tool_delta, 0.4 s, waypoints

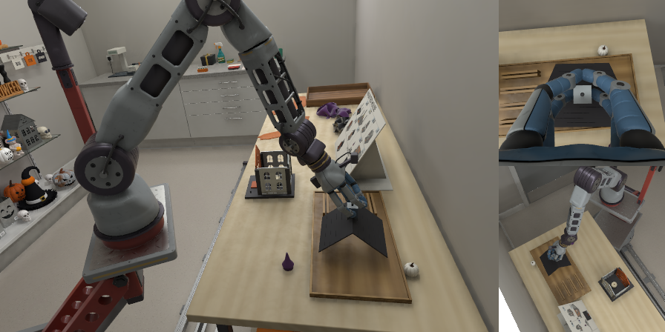R 225 541 742, 57 81 -15, -25 0 -97, 0, tips 19 -4 145, 18 6 146, -18 20 148, -18 -18 147. Base. Camera 702, -6 46 89, 99 12 0

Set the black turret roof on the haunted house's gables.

R517455440509501486500t500516491i500476486m500469485r500530485 B500500500
